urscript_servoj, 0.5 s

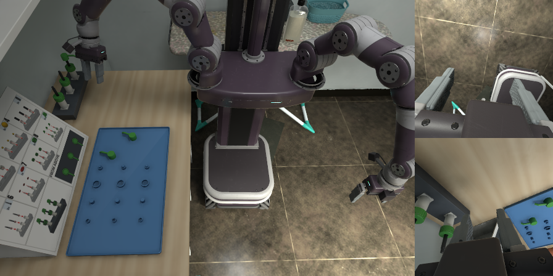R joints 101 18 19 96 28 46 78, 64 -606 939, 32 -12 -94, 32 95 -1, 42. L joints 26 38 36 75 1 31 -26, 451 371 755, 0 0 -100, 0 -100 0, 94. Torso joints 633. Base. Camera 839 -182 1633, -59 0 -81, -1 100 1
servoj([1.7601, 0.3106, 0.3397, 1.6815, 0.4944, 0.8107, 1.3591]) # right
rq_move(142) # right
servoj([0.4523, 0.6609, 0.6248, 1.3137, 0.0108, 0.5409, -0.4616]) # left
rq_move(0) # left
set_torso([0.633])
set_base([0.000, 0.000, 0.0000])

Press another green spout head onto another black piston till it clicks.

servoj([1.5352, 0.3308, 0.4077, 1.7052, 0.4076, 0.9077, 0.7796]) # right
servoj([0.4530, 0.6615, 0.6245, 1.3132, 0.0121, 0.5417, -0.4633]) # left
set_base([0.000, 0.000, 0.0005])
